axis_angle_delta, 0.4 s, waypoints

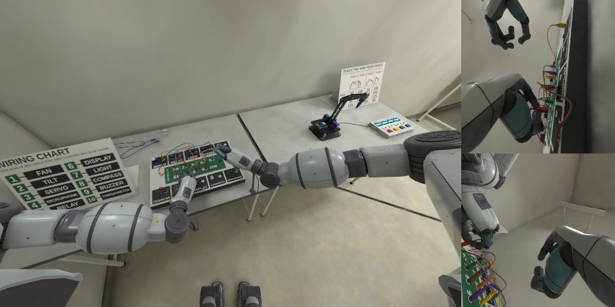R 582 55 200, 65 68 -33, -13 53 84, 6, tips 24 39 133, 26 77 135, 9 54 93. L 500 239 88, 64 56 -53, -77 48 -42, 0, tips 23 -46 133, 27 -70 136, 9 -56 78. Base. Head 0 51. Camera 135 0 739, 63 0 -78, 0 -100 0

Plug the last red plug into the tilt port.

right position: 0.0 0.0 0.0; gripper: 0.6; thumb: 0.0 0.0 0.0; index: 0.0 0.0 0.0; middle: 0.0 0.0 0.0
left position: 0.0 0.0 0.3; rotation: 0.43 0.75 -0.50 0.2; thumb: 0.1 -0.4 -0.2; index: 0.1 0.6 -0.3; middle: 0.0 0.1 0.1
base: 0.0 0.0 0.0
head: -0.1 -0.2
